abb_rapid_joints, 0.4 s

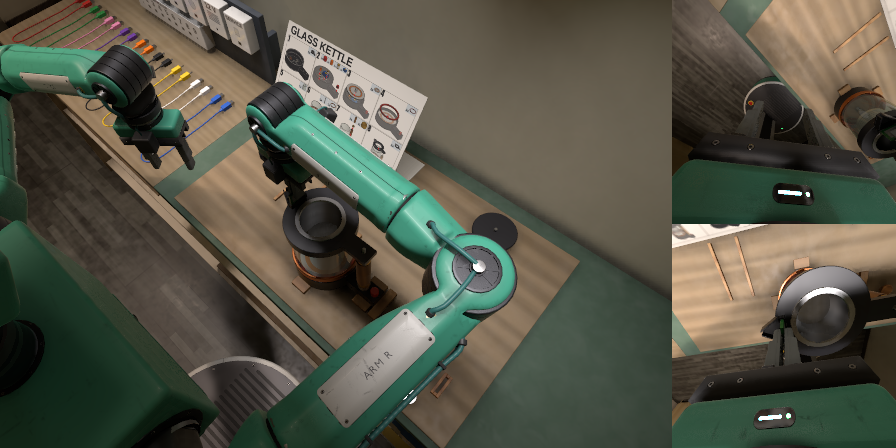R joints 93 12 -84 99 -86 96 -90, 504 54 236, 0 0 -100, -4 -100 0, 4. L joints 97 66 -77 136 -74 101 -72, 386 271 272, 0 -1 -100, 59 -81 1, 59. Torso joints 619. Base. Camera 217 -350 916, 35 37 -86, 65 -75 -6
T_ROB_R: MoveAbsJ [93.5,12.0,-83.9,99.3,-86.0,96.1,-90.0], vmax, fine, tool0;
T_ROB_R: g_MoveTo 3.7;
T_ROB_L: MoveAbsJ [96.8,66.2,-77.0,135.8,-74.2,100.7,-72.5], vmax, fine, tool0;
T_ROB_L: g_MoveTo 59.3;
Set_torso [619.2];
Set_base [0.0,0.0,0.0];

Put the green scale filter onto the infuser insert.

T_ROB_R: MoveAbsJ [93.1,12.0,-84.2,99.3,-86.3,95.8,-90.1], vmax, fine, tool0;
T_ROB_R: g_MoveTo 0.4;
Set_base [0.0,0.1,0.0];
